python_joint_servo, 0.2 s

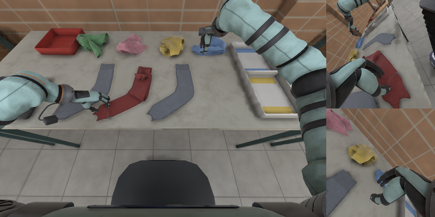R joints 82 52 -48 86 81 -94 75, 673 -186 121, 0 0 -100, 100 0 0, 31, tips 13 18 104, 18 61 105, 3 61 105. L joints 17 76 -3 131 108 -74 7, 404 254 45, 0 0 -100, -52 85 0, 29, tips 13 -18 104, 18 -60 105, 4 -60 105. Torso joints 156. Base. Head 0 49. Camera 193 1 447, 46 0 -89, 0 -100 0
right.servo_j([1.423, 0.901, -0.836, 1.496, 1.422, -1.640, 1.309])
right.gripper.move(0.031)
right.move_thumb(0.013, 0.018, 0.104)
right.move_index(0.018, 0.061, 0.105)
right.move_middle(0.003, 0.061, 0.105)
left.servo_j([0.290, 1.327, -0.046, 2.294, 1.882, -1.291, 0.119])
left.gripper.move(0.029)
left.move_thumb(0.013, -0.018, 0.104)
left.move_index(0.018, -0.060, 0.105)
left.move_middle(0.004, -0.060, 0.105)
torso.move(0.156)
base.move(0.000, 0.000, 0.000)
head.move(0.000, 0.849)

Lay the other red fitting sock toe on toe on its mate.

right.servo_j([1.423, 0.902, -0.836, 1.497, 1.423, -1.640, 1.310])
left.servo_j([0.280, 1.326, -0.042, 2.293, 1.880, -1.289, 0.113])
